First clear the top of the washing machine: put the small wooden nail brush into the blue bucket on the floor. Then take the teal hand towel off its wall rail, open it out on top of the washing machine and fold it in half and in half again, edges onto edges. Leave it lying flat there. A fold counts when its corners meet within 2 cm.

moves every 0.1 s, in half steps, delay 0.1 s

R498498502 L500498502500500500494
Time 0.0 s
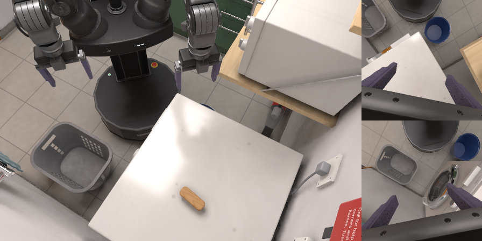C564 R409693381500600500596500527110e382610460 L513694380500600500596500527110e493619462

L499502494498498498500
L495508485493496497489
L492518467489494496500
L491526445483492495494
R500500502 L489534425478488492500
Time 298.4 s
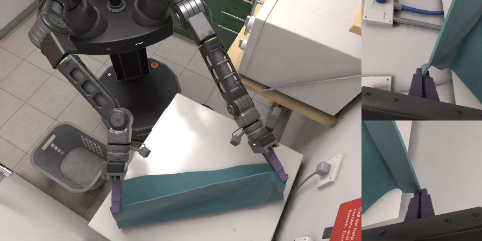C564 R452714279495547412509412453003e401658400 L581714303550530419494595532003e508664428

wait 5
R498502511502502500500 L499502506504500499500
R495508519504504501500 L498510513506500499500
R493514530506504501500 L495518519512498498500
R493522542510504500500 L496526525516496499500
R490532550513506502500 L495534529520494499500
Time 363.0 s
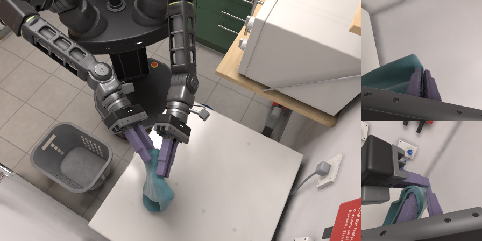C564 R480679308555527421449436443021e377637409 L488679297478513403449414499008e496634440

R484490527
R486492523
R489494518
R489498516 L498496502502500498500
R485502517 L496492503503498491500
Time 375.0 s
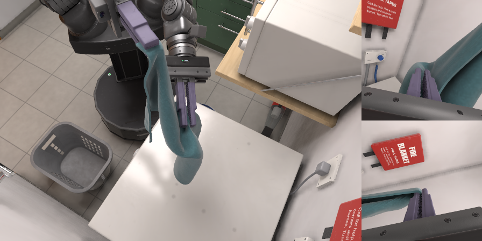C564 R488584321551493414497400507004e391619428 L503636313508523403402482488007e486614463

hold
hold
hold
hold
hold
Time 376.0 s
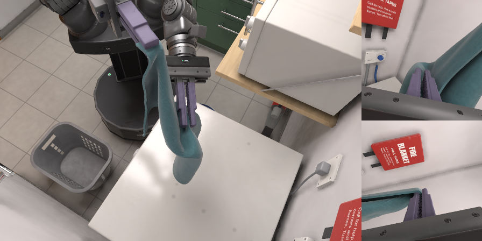C564 R488584321551493414497400507004e391619428 L503636313508523403402482488007e486614463

hold
hold
hold
hold
hold
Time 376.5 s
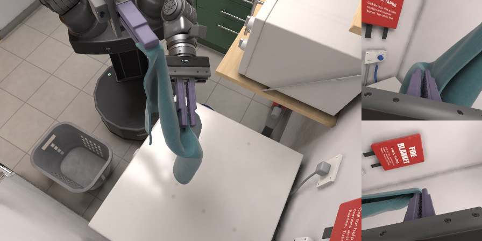C564 R488584321551493414497400507004e391619428 L503636313508523403402482488007e486614463

hold
hold
hold
hold
hold
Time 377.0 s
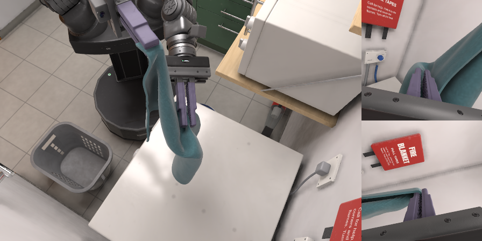C564 R488584321551493414497400507004e391619428 L503636313508523403402482488007e486614463

hold
hold
hold
hold
hold
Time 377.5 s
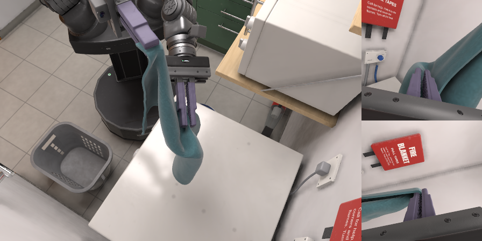C564 R488584321551493414497400507004e391619428 L503636313508523403402482488007e486614463

hold
hold
hold
hold
hold
hold
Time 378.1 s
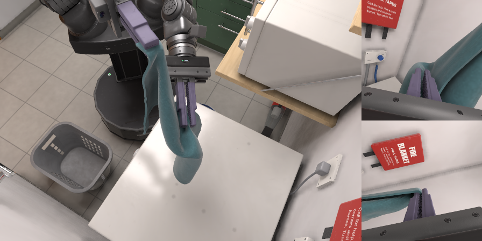C564 R488584321551493414497400507004e391619428 L503636313508523403402482488007e486614463

hold
hold
hold
hold
hold
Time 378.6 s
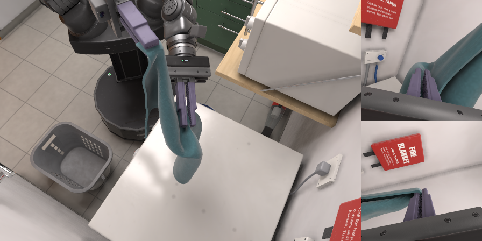C564 R488584321551493414497400507004e391619428 L503636313508523403402482488007e486614463

hold
hold
hold
hold
hold
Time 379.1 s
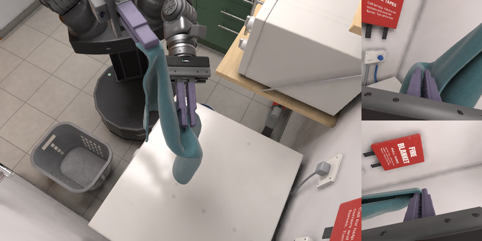C564 R488584321551493414497400507004e391619428 L503636313508523403402482488007e486614463

hold
hold
hold
L498498502500500500500
hold
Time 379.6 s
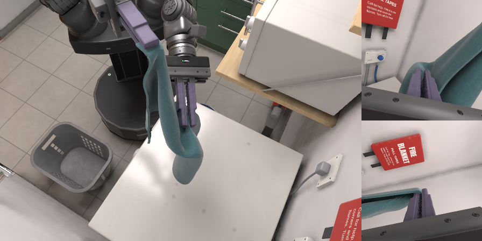C564 R488584321551493414497400507004e391619428 L503636313508523403402482488007e486614463

hold
hold
hold
L500510502502500498521
hold
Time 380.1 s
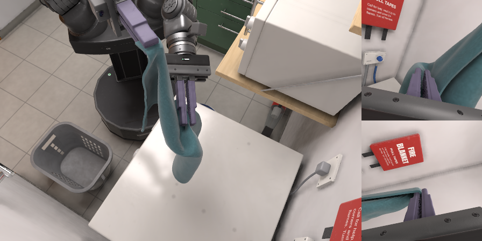C564 R488584321551492414496400507004e391619428 L503635313508522403403481488007e486614463

hold
hold
hold
hold
hold
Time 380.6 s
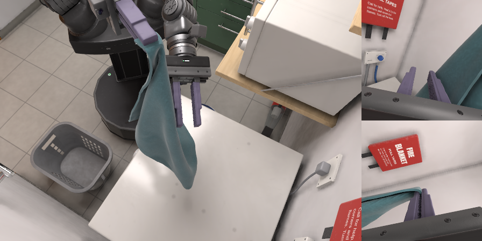C564 R488583321551491414495400508003e391619428 L504636313508522403402482488028e486614463

hold
L501504504502500498500
L502512510503500491500
L503516520504502485500
L508510533504504479500
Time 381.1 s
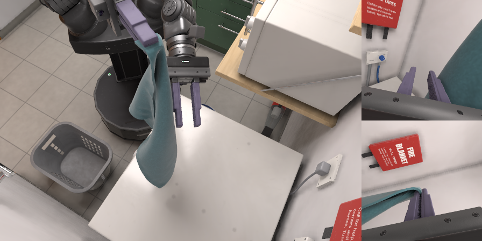C564 R488583321551491414496400507003e391619428 L504638314509524403402487488028e486614463

L510506545503504471500
L509508555504506467500
L510516557506508466504
L511530555505506471500
L507548552506506477507
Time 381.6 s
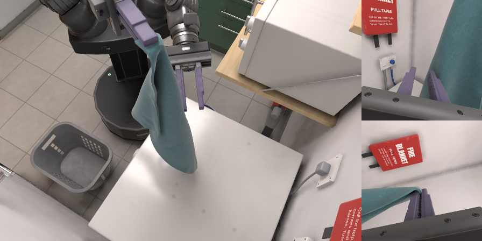C564 R488583321551491414496400507003e391619428 L507642327510525404401516494028e492610475

L505566550506506485500
L502578548505506491504
L502586546505504495500
L498590545506506497500
L495594543506506497500
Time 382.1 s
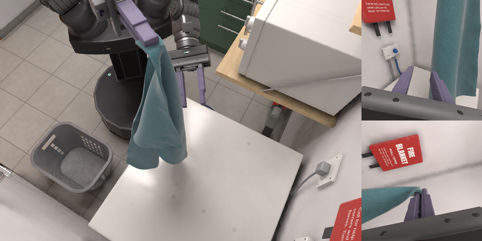C564 R488583321551491414496400507003e391619428 L508664340509528404404527499039e503611483

L492594538506504497504
L487596533506504497500
L484598527505506495500e498508462
L482600523505506495500
L479592520504504497500
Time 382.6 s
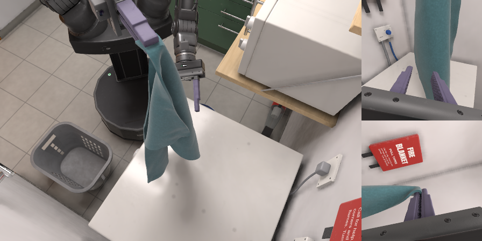C564 R488583321551491414496400507003e391619428 L505691349505533406405531506043e506612479

L483582517502504498500
L484564513501504496500
L490544510
L493524507
L497508505502500500500
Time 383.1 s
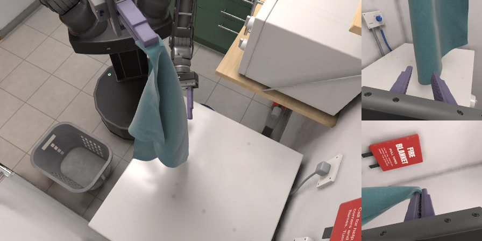C564 R488583321551491414496400507003e391619428 L501709353503534406406533509043e505617466

hold
L500498502
hold
hold
hold
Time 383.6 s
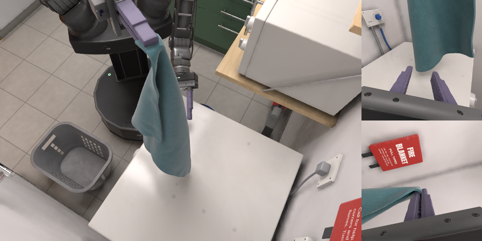C564 R488583321551491414496400507003e391619428 L501710353503535406406533509043e505617466

L498498500
hold
hold
hold
hold
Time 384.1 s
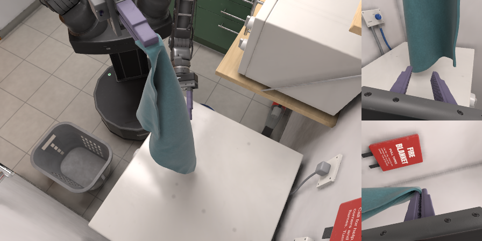C564 R488583321551491414496400507003e391619428 L501710353503535406406533509043e505617465

hold
hold
hold
hold
hold
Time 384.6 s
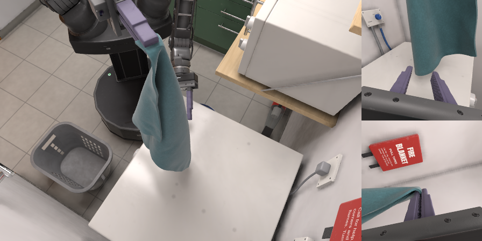C564 R488583321551491414496400507003e391619428 L501710353503535406406533509043e505617465

hold
hold
hold
hold
hold
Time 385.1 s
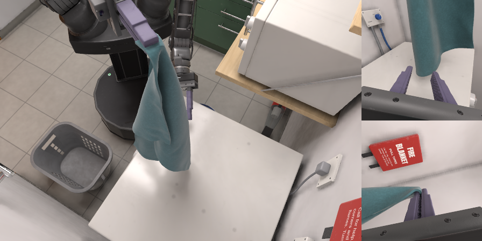C564 R488583321551491414496400507003e391619428 L501710353503535406406533509043e505617465

hold
hold
hold
hold
hold
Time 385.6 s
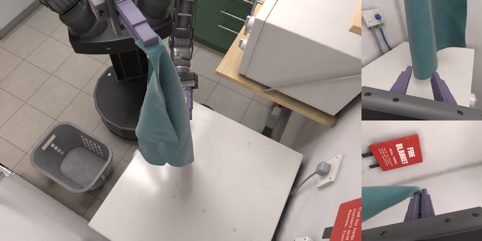C564 R488583321551491414496400507003e391619428 L501710353503535406406533509043e505617465

hold
hold
hold
hold
hold
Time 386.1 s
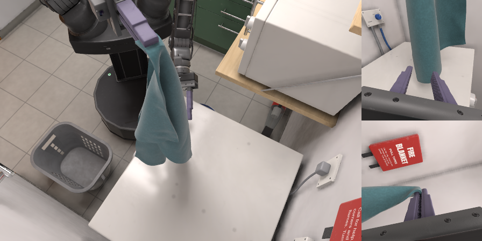C564 R488583321551491414496400507003e391619428 L501710353503535406406533509043e505617465

hold
hold
hold
hold
hold
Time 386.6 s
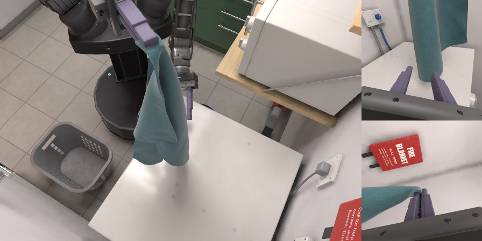C564 R488583321551491414496400507003e391619428 L501710353503535406406533509043e505617465

hold
hold
hold
hold
hold
